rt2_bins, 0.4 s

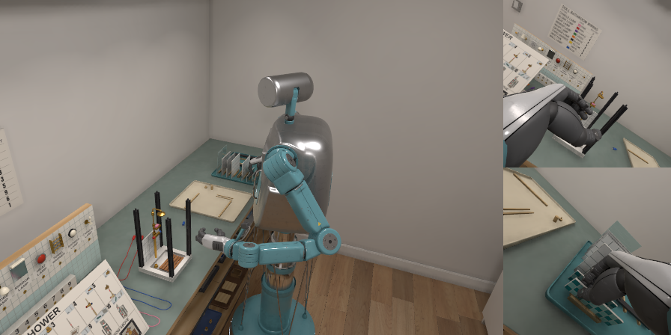R 240 -592 54, 8 -1 -100, 98 -17 8, 0, tips 15 40 124, 21 54 126, 3 54 126. L 268 315 281, 36 -89 -26, -93 -38 0, 31, tips 15 -23 125, 21 -70 125, 4 -70 125. Base. Camera -27 1391 1125, 13 -88 -46, -98 -17 6

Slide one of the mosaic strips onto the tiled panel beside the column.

0 130 137 164 128 128 128 255 128 128 128 128 128 128 128 128 128 128 128 128 128 128 128 172 128 128 128 128 128 128 128 128 128 128 128 128
